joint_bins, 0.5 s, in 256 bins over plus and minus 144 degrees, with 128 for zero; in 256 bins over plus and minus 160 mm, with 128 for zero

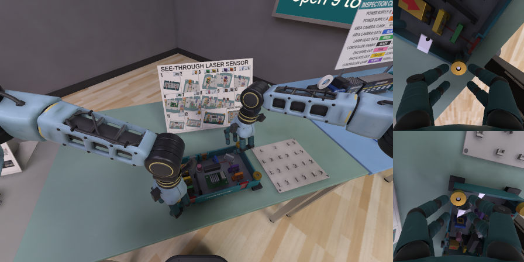R joints 98 38 -108 92 100 -75 -156, 501 -152 74, -4 8 -100, -89 -46 0, 33, tips 19 -25 131, 19 25 131, -19 25 131, -19 -24 131. L joints 106 29 -112 131 96 -74 143, 292 73 74, -6 6 -100, -69 -72 0, 32, tips 19 24 132, 19 -24 131, -19 -24 131, -19 25 131. Torso joints 699. Base. Head 0 47. Camera 134 0 549, 68 0 -73, 0 -100 0

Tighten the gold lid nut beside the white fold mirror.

128 128 128 128 128 127 123 58 128 131 128 128 124 128 128 124 128 128 131 128 128 128 128 128 128 128 132 49 128 123 127 128 132 128 128 131 128 128 125 128 128 128 128 128 128 128
